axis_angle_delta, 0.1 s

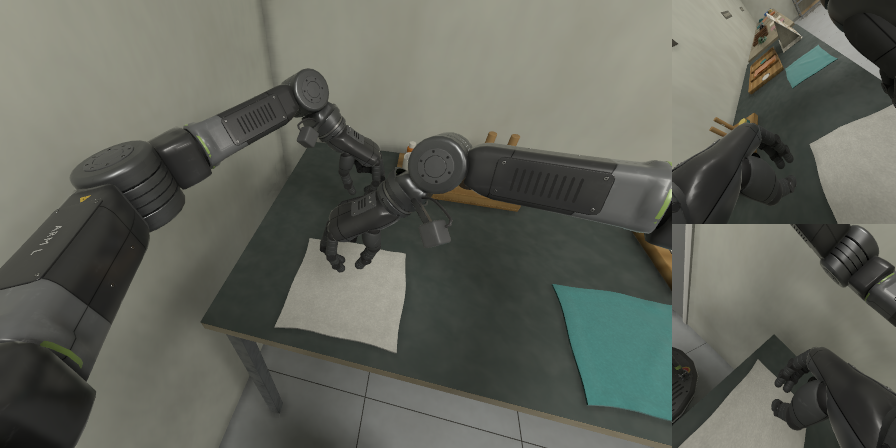R 400 82 189, 0 2 -100, -19 98 2, 16, tips 15 31 124, 23 62 125, 6 62 125, -10 40 66, -21 39 60. L 593 103 190, 0 -2 -100, -18 98 -2, 16, tips 14 -31 124, 24 -62 125, 6 -62 125, -10 -40 66, -21 -39 59. Base. Head 14 43. Camera 89 25 597, 68 18 -71, 25 -97 -1

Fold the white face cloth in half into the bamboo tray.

right position: 0.1 -0.1 0.0; rotation: 0.93 0.37 -0.07 0.1; gripper: 1.6; thumb: 0.0 0.0 0.0; index: 0.0 0.0 0.0; middle: 0.0 0.0 0.0; ring: 0.0 0.0 0.0; little: 0.0 0.0 0.0
left position: 0.1 -0.1 0.0; rotation: 0.88 0.46 -0.07 0.1; gripper: 1.6; thumb: 0.1 0.0 0.0; index: 0.0 0.0 0.0; middle: 0.0 0.0 0.1; ring: 0.0 -0.1 0.0; little: 0.0 0.0 0.0
base: -0.6 1.3 0.2
head: -0.2 0.0
